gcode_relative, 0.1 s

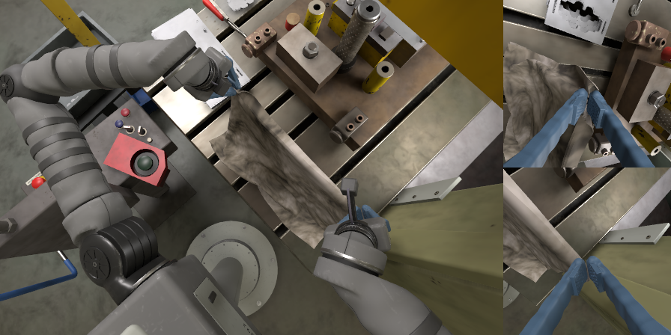R 445 -36 318, 51 -6 -86, 75 -46 47, 2. L 449 387 271, 40 0 -92, 91 9 40, 2. Camera 259 110 947, 13 14 -98, 74 -68 0

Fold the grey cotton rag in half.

T1 G91 G1 X12.9 Y1.6 Z-13.9 A-2.2 B-1.5 C-1.0 S3.5
T2 G91 G1 X13.2 Y-0.3 Z-13.6 A0.0 B0.0 C0.0 S1.1
